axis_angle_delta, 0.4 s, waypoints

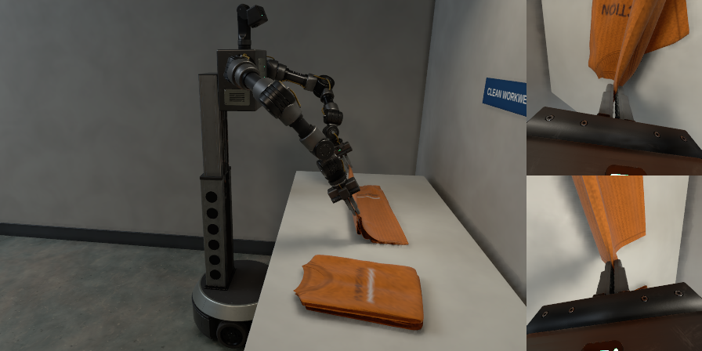R 564 -517 125, 51 0 -86, 86 0 51, 4. L 582 112 125, 51 0 -86, -86 0 -51, 6. Base. Camera 419 -1893 684, -14 94 -30, 99 15 -1

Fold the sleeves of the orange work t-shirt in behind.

right position: -2.2 0.1 -2.3; rotation: -0.05 -1.00 0.02 1.2; gripper: 0.0
left position: -2.2 -0.1 -2.3; rotation: 0.03 -1.00 0.01 1.0; gripper: 0.7
